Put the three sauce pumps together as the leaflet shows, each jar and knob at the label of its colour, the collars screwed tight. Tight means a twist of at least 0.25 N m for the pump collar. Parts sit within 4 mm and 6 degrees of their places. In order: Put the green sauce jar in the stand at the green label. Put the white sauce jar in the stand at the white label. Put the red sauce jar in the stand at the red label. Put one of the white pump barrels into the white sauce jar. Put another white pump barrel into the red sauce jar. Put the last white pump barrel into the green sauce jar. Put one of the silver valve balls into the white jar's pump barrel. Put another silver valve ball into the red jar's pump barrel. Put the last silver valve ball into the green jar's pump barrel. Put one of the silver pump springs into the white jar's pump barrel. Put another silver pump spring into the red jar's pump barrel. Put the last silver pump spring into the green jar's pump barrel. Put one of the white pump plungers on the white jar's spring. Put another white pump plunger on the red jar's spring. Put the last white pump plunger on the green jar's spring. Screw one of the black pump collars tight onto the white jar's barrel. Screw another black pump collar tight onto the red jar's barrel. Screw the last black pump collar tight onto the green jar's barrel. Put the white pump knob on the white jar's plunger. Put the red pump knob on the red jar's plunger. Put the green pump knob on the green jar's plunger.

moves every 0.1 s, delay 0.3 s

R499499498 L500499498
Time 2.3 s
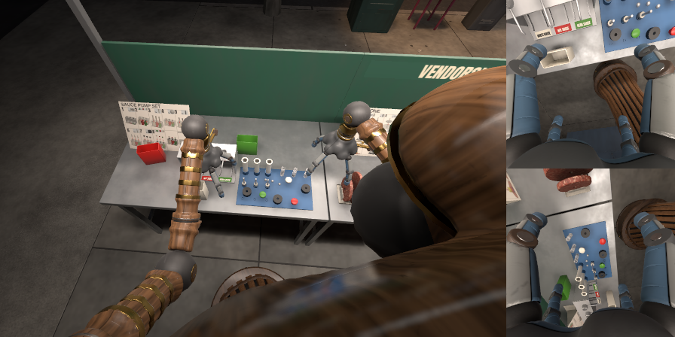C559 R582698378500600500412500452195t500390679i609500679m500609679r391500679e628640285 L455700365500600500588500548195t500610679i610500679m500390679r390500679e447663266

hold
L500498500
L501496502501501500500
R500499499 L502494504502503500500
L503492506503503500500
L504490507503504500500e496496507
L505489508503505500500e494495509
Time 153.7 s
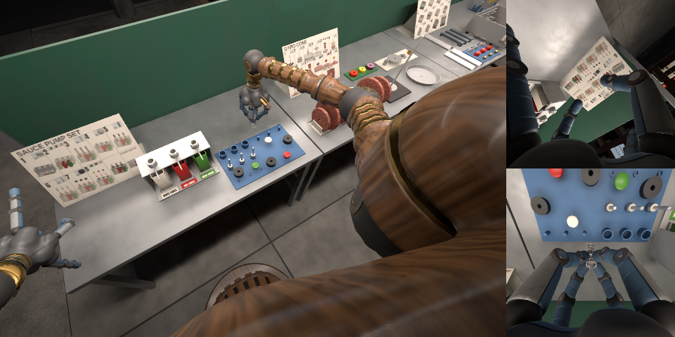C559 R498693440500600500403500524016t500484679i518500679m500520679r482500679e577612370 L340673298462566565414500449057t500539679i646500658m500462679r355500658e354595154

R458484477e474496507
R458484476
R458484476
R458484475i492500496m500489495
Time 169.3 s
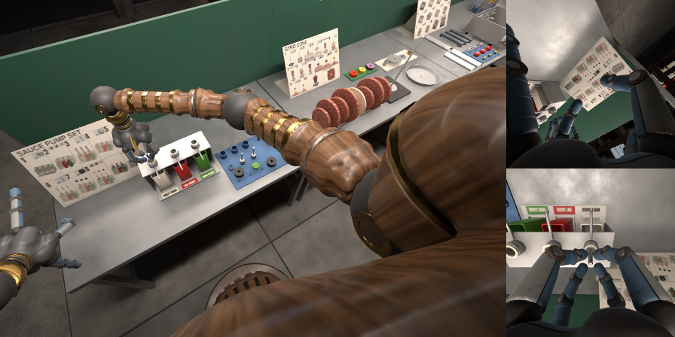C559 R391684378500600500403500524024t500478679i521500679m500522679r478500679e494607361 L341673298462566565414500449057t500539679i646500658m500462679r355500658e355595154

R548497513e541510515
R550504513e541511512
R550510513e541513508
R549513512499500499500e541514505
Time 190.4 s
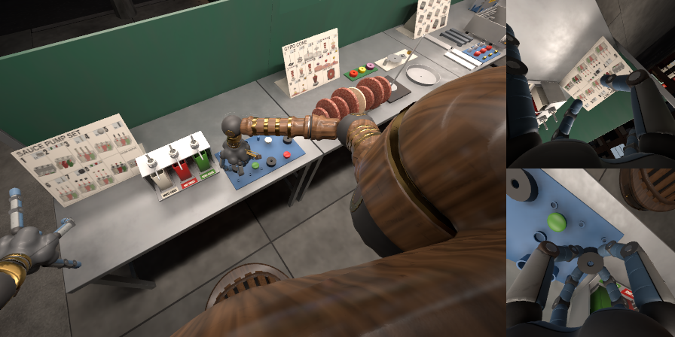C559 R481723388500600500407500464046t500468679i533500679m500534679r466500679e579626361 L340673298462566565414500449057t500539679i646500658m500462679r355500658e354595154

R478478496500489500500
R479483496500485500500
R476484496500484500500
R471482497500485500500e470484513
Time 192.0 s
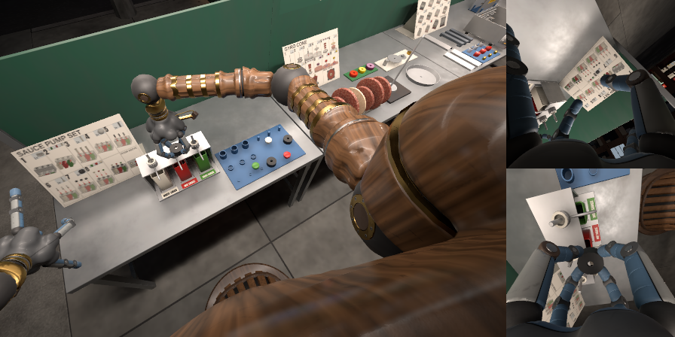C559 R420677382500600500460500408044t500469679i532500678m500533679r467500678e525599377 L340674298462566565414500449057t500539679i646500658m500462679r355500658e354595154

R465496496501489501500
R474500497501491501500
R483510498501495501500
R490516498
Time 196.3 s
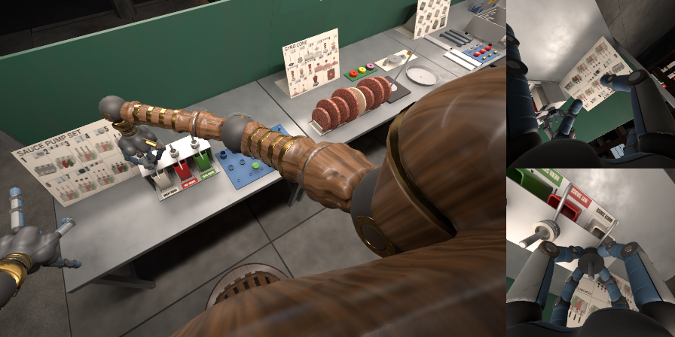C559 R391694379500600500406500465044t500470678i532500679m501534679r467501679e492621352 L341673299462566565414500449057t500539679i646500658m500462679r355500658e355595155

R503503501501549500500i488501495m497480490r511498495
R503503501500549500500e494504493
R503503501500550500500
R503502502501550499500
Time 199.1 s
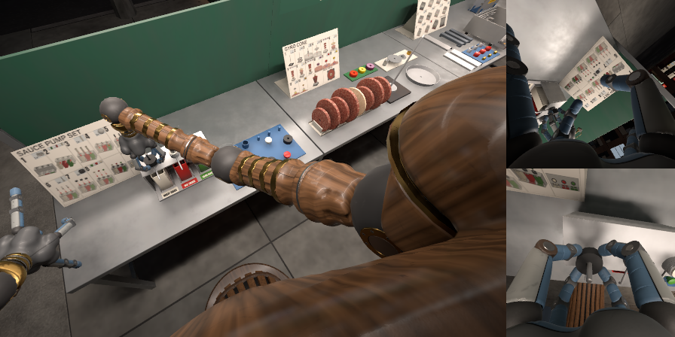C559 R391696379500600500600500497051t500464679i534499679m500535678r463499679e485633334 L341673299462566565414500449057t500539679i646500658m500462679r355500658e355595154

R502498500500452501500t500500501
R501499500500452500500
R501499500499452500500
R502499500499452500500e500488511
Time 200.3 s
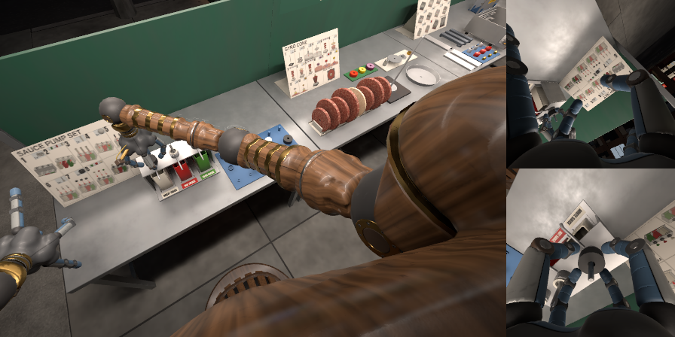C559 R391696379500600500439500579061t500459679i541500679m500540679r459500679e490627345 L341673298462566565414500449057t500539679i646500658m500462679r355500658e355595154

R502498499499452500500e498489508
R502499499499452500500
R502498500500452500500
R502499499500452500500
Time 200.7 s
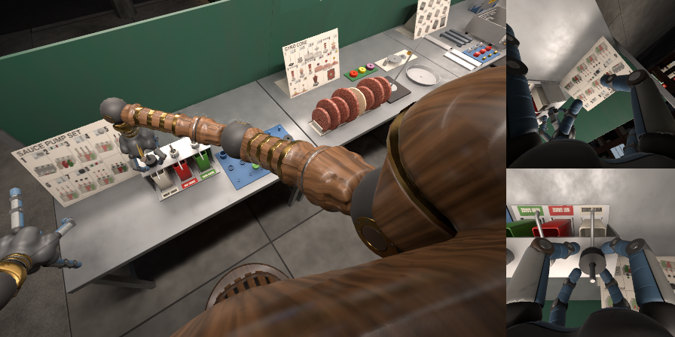C559 R391696379500600500401500515061t500459679i541500679m500540679r459500679e492624349 L341673298462566565414500449057t500539679i646500658m500462679r355500658e355595154

R501498499500452500500e497487506
R501499499500452500500e497484509
R502499500500453500500
R502499500499453500500
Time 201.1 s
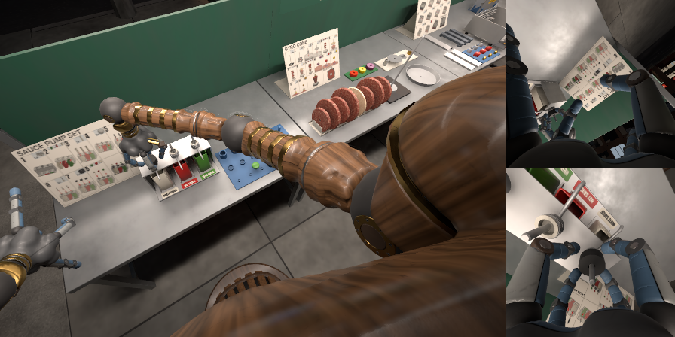C559 R391696379500600500418500443061t500459679i541500679m500540679r459500679e492620352 L341673298462566565414500449057t500539679i646500658m500462679r355500658e355595154

R501499499499452500500
R501499499500452501500e497489504
R502499499500453501500
R502498500500454500500t500504500i497500500m500497500r503500500e496488504
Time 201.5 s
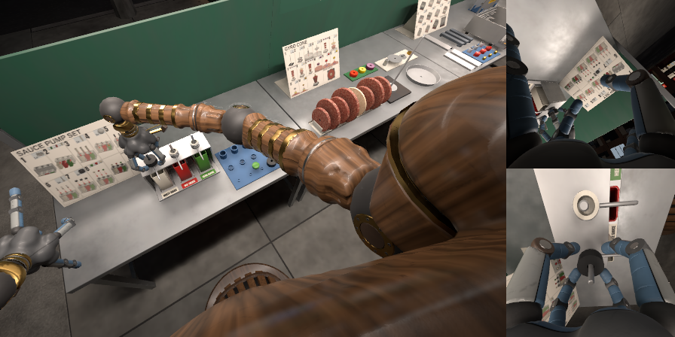C559 R391696379501600500478500402061t500459679i541500679m500540679r459500679e493616355 L341673298462566565414500449057t500539679i646500658m500462679r355500658e355595154

R502499499500454500500t500506500i495500500m500496500r505500500e495478509
R502498500500456500500t500506500m500496500r505500500e494471511
R502498501500471500500t500506500i495500500m500496500r505500500
R502498499499489501500t500506500i495500500m500496500r502501500
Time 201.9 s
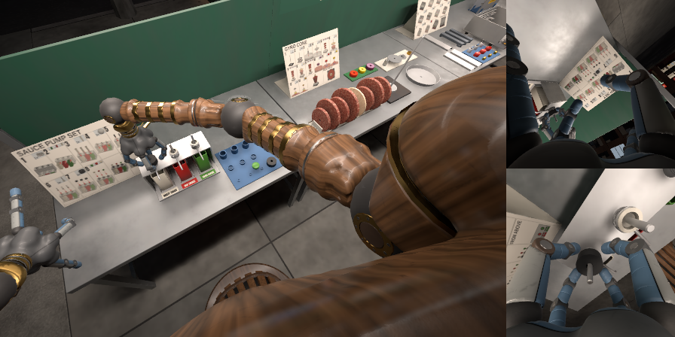C559 R391696379500600500550500413058t500461679i540500679m500539679r460500679e493611358 L341673298462566565414500449057t500539679i646500658m500462679r355500658e355595154

Rt500503500i495500500m500496501r501501500
R502499499t500501499i495500500m500496500r500501499
Ri495500500m500498500
R502499498500502500500i495500500m500500499
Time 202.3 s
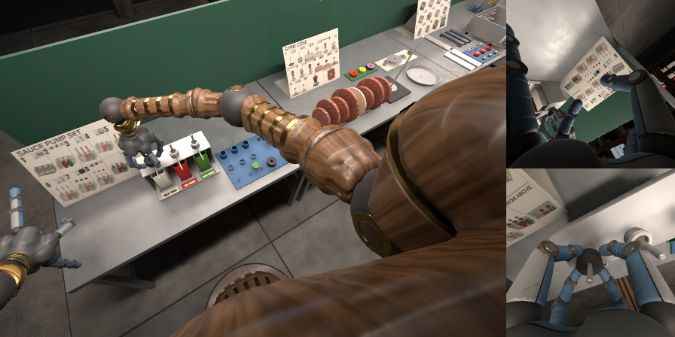C559 R391696379500600500577500437048t500467680i534500679m500534679r463499680e493604362 L341673298462566565414500449057t500539679i646500658m500462679r355500658e355595154

R501499498500518500500t500504499i497500499m500496499r504501499e496512492
R501499499500539500500t500509497i492500496m500491497r510500497e497530483
R502500499500549500500t500512495i486501492m500485493r515499494e496536477
R502500499500550500500t500512495i484501492m499483493r515499494
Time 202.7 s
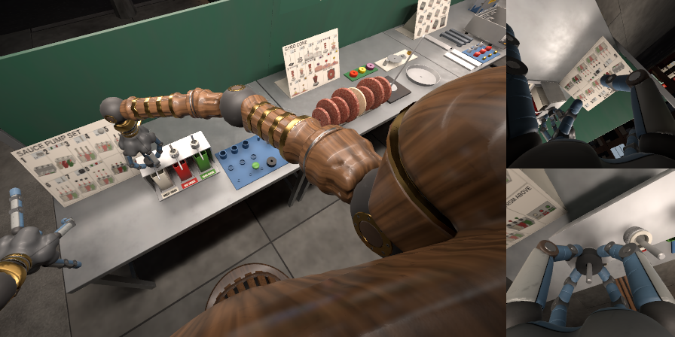C559 R391696379500600500576500435048t500466680i530500680m500533679r463500679e493604362 L341673298462566565414500449057t500539679i646500658m500462679r355500658e355595154

R502500499501550500500t500511495
R502499500501549500500m499484493r514498494
R501499500500549500500
R501499501500549499500i486501493
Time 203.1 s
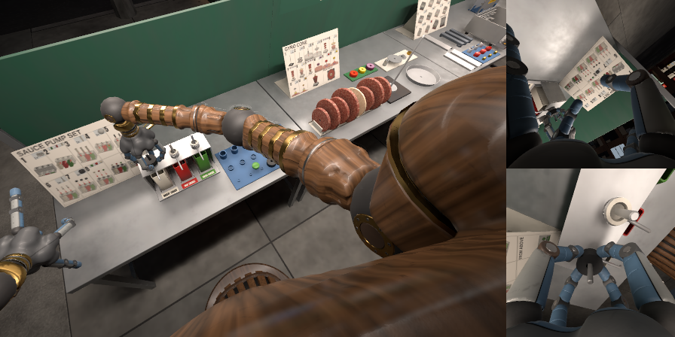C559 R391696379500600499510499400044t500468679i530500679m500533679r465501678e493617355 L341673298462566565414500449057t500539679i646500658m500462679r355500658e355595154

R502499501500549499500
R502499501501549500500
R502499501501549500500
R502499502500548500500i484502493m498484493r513497495e494502494
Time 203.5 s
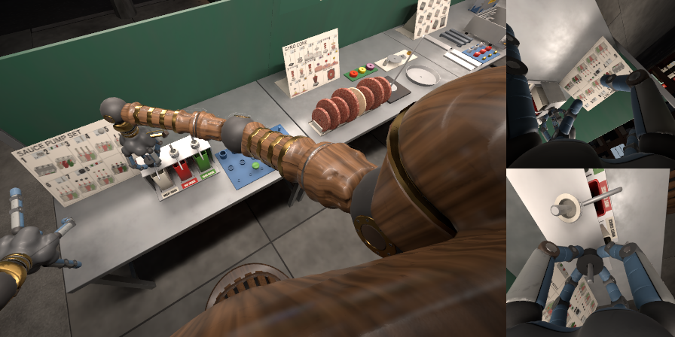C559 R391696379500600499438499422044t500469679i530500679m501533679r465501678e492621352 L341673298462566565414500449057t500539679i646500658m500462679r355500658e355595154

R502499502500548500500
R503499502501549499500
R503499502501549499500
R503499502500549500500
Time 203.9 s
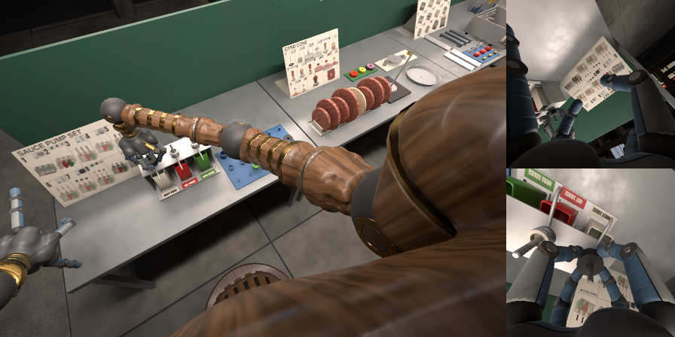C559 R391696379499600499401499486044t500469679i530500679m501533679r466501678e492624349 L341673299462566565414500449057t500539679i646500658m500462679r355500658e355595154

R504499502500549500500
R504499502501549499500e494501494
R504499502501549499500
R505499502500549500500i484503492m496484493r512497496
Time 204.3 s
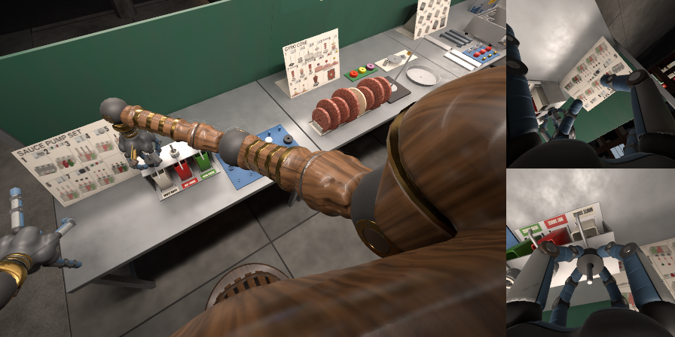C559 R391696379499600499419500558044t500469679i530500679m501533679r466501678e490628345 L341674299462566565414500449057t500539679i646500658m500462679r355500658e355595154

R505499501500549500500
R505499501500549499500
R505499501500549499500
R505499500500549499500e494500493
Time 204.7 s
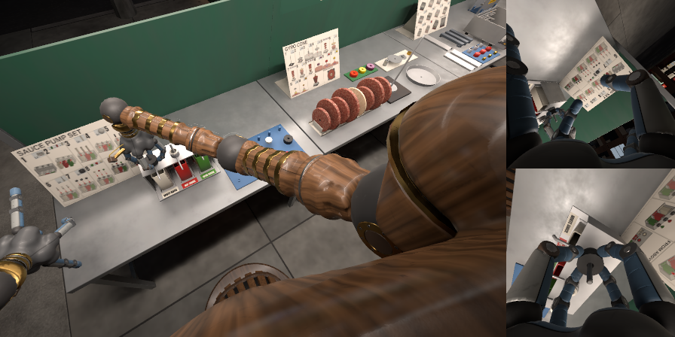C559 R390696379499600500472500596044t500468679i531500679m501533679r466500678e489630341 L341673299462566565414500449057t500539679i646500658m500462679r355500658e355595154

R505499500501548499500e494500494
R505500500501548500500e494502492
R505500499500549500500e493501491
R505500499500549500500e492501492
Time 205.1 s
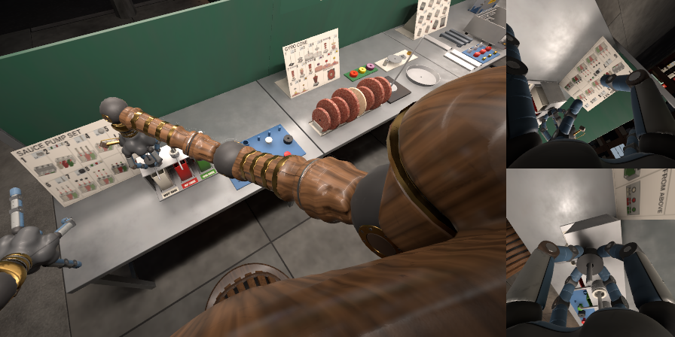C559 R390696379500600500555500584044t500468679i530500679m501532679r466499679e487632337 L341673298462566565414500449057t500539679i646500658m500462679r355500658e355595154

R504500499500549499500
R504500499500537499500t500506498i492502497m499492497r506500498
R504500498501517500500t500501500i501500500m501500500r501500500
Rt500499500m501501500r500501500
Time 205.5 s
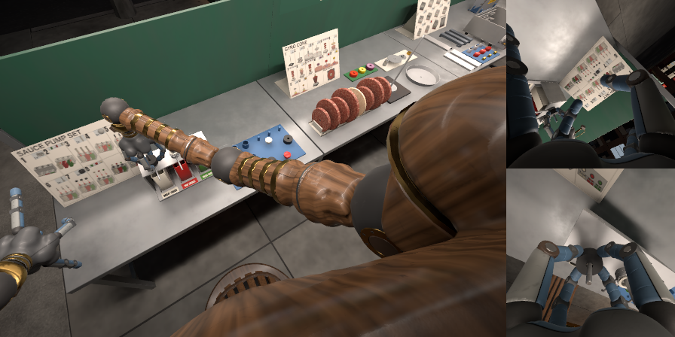C559 R390696379499600500597501523044t500467679i530500679m500531679r465498679e485634333 L341673298462566565414500449057t500539679i646500658m500462679r355500658e355595154

Rt500499500i502500500m500502500r499500500
R503500499500488499500t500499499i502501500m500502500r498500500
R502500500500468499500t500498499i502501500m500503500r497500500
R502499500500455500500t500494499i509501500m500507500r493501500
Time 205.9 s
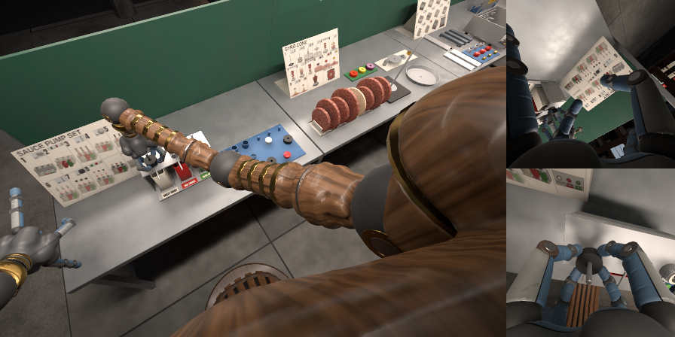C559 R391696379499600500600501498048t500465680i532499679m501533679r464498679e484635331 L341673298462566565414500449057t500539679i646500658m500462679r355500658e355595154

R502499499500451500500t500495499i507500500r495501500
R502499499500451500500r498501500e502492512
R501498500500452500500t500500499
R501499500499452500500t500501500
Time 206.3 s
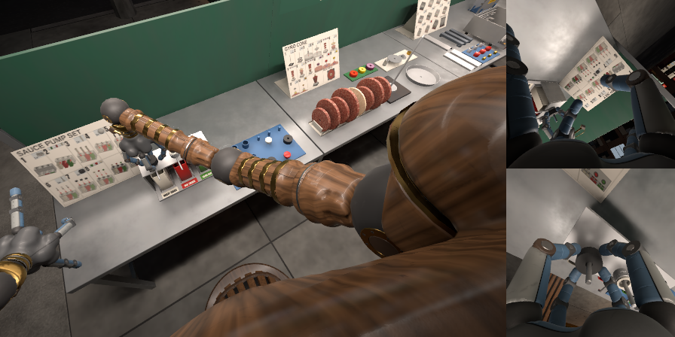C559 R391697379500600500588500547057t500460679i537500679m500537679r460499679e485634333 L341673298462566565414500449057t500539679i646500658m500462679r355500658e355595154

R501499499499452500500
R502498500499452501500
R502499500499452501500
R502499500500452500500e501490510
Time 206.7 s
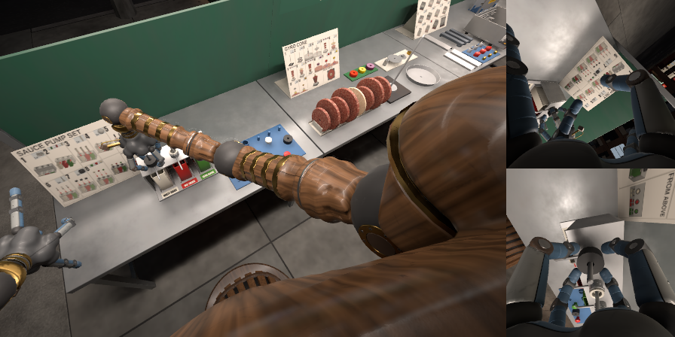C559 R391696379501600500531499595062t500459678i540500679m500540679r459499679e487632337 L341673298462566565414500449057t500539679i646500658m500462679r355500658e355595154

R502499500500453500500
R501498499500453500500
R502499499499452500500
R502499499499452500500
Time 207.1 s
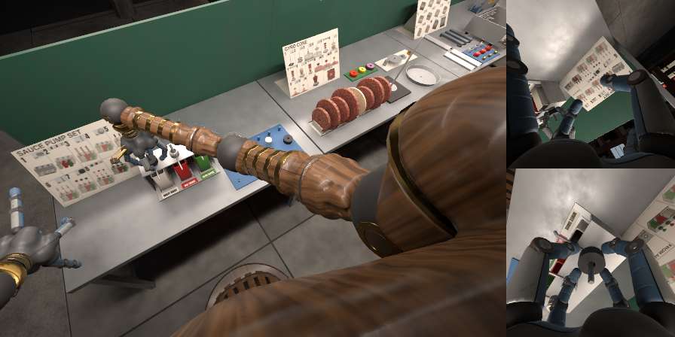C559 R391697379500600500458500591061t500459679i541500679m500540679r459499679e489630341 L341673298462566565414500449057t500539679i646500658m500462679r355500658e355595154

R501498500500452500500e500489509
R501498500500452500500
R502499499500452500500
R502499499499452500500
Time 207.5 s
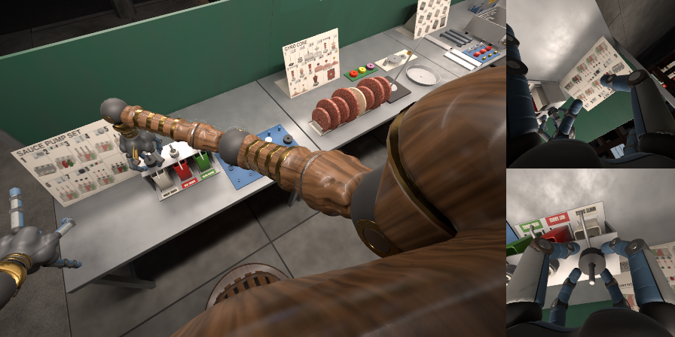C559 R391697379500600500407500537061t500459679i541500679m500540679r459499679e490627345 L341673298462566565414500449057t500539679i646500658m500462679r355500658e355595154

R502499499499452500500
R502498499500452501500e500489508
R502498500500452501500
R502498500500452500500
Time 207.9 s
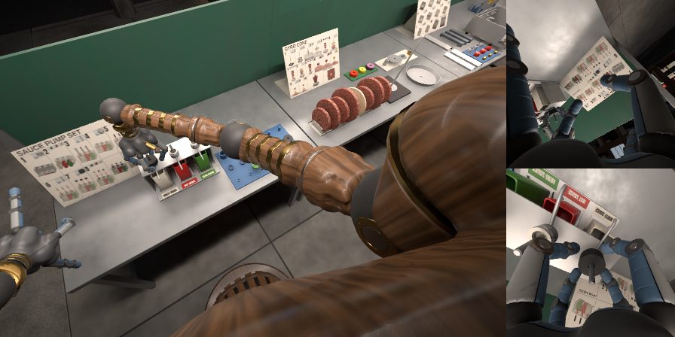C559 R391696379501600500407500463061t500459679i541500679m500540679r459499679e491624348 L341673298462566565414500449057t500539679i646500658m500462679r355500658e355595154

R502499499500452500500
R501499500500453500500e497486508
R501499500500453500500
R502498500500452500500
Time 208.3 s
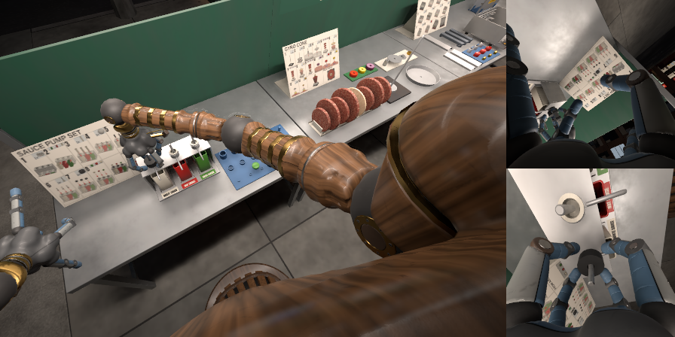C559 R391697379500600500458500409061t500459679i541500679m500540679r459499679e492621352 L341674298462566565414500449057t500539679i646500658m500462679r355500658e355596154

R502499499499452500500
R502498500499452500500t500502500i497500500m500498500r503501500e496488504
R501498499500451501500t500505500i494500500m500495500r506501500e496478511
R501499499500452501500e495466515
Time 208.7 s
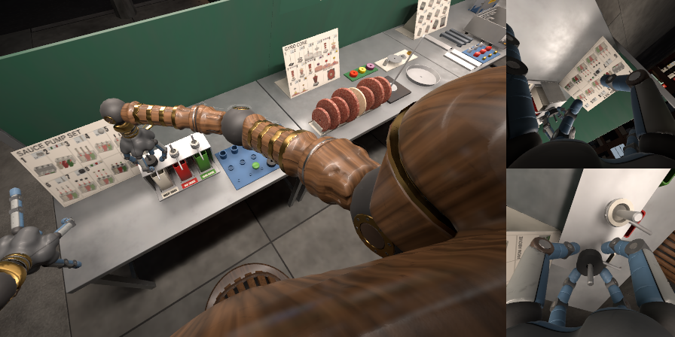C559 R391697379500600500531500405061t500459679i541500679m500540679r459499679e493616355 L341673298462566565414500449057t500539679i646500658m500462679r355500658e355595154

R502499500500468500500t500505500i494500500m500495500r506500500e494473510
R503498501499488500500t500505500i494500500m500495500r506500500
Ri494500499m500495500r501500499
Rt500499500i494500499m500495500
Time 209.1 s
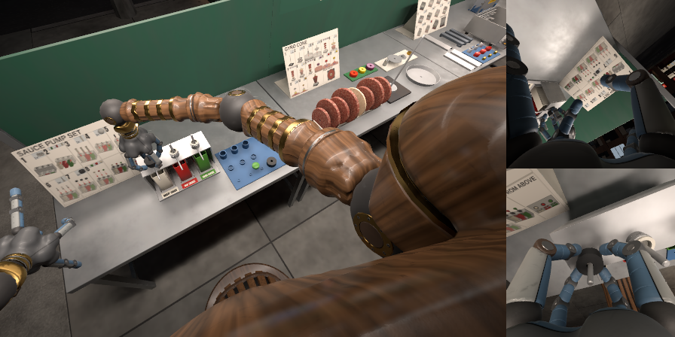C559 R391697379500600501586500449053t500464679i535500679m500536679r464500679e492607360 L341674298462566565414500449057t500539679i646500658m500462679r355500658e355595154

R502499500500502500500t500502499i496500499m500497499r506500498
R502499499500518500500t500507497i492500496m500492496r513500496e497514491
R501499499500538501500t500511496i487500494m500487494r519500493e499531483
R501499499501548500500t500511495i485501493m499485493r519499492e497536476
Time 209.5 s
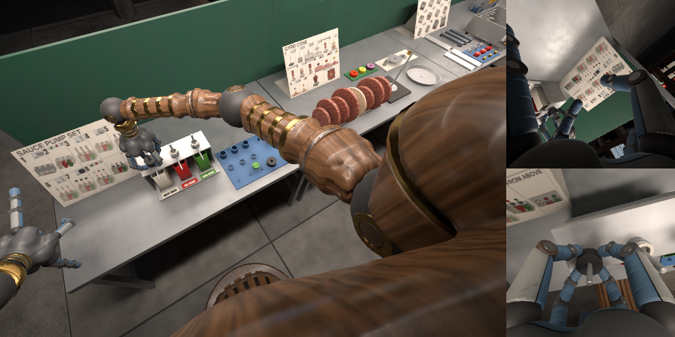C559 R391696379500600500588499453048t500465679i531500679m500532680r464500679e492604361 L341673298462566565414500449057t500539679i646500658m500462679r355500658e355595154

R502499499501550500500e494528479
R502499500501549500500m498485493r518497492
R501499500501548500500
R501499500500548500500t500509496
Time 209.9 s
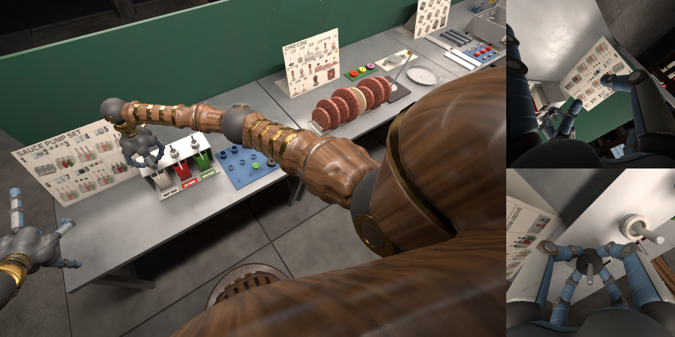C559 R391697379500600499556499417045t500467679i530500679m501532679r466501680e493615355 L341673298462566565414500449057t500539679i646500658m500462679r355500658e355595154

R502498500500548500500
R502498501501548499500
R502498501501548499500
R502498501501548500500
